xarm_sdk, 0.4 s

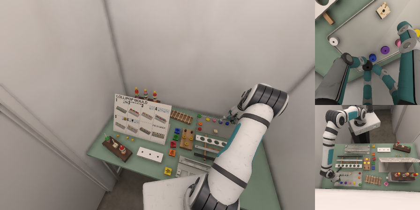R 528 -465 102, 5 -2 -100, 93 -37 5, 20, tips 0 -16 146, 92 -30 144, 11 15 146, -11 15 146, -91 -30 144. Base. Camera 22 172 878, 69 -10 -72, -14 -99 0
arm.set_servo_cartesian([527.5, -465.0, 102.2, 177.1, 0.1, 68.5])
arm.set_gripper_position(105)
arm.move_thumb(0.0, -16.2, 145.6)
arm.move_index(92.3, -30.2, 143.7)
arm.move_middle(10.8, 14.7, 146.1)
arm.move_ring(-11.0, 15.3, 146.1)
arm.move_little(-91.3, -29.7, 144.2)
base.move(0.0, 0.0, 0.0)

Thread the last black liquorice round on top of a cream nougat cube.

arm.set_servo_cartesian([505.6, -367.2, 119.5, 177.4, 0.1, 73.3])
arm.set_gripper_position(25)
arm.move_thumb(0.0, -7.8, 141.2)
arm.move_index(89.2, -28.8, 144.6)
arm.move_middle(6.2, 8.8, 142.5)
arm.move_ring(-6.2, 8.3, 142.3)
arm.move_little(-89.1, -29.2, 145.4)
base.move(0.1, -0.1, 0.0)
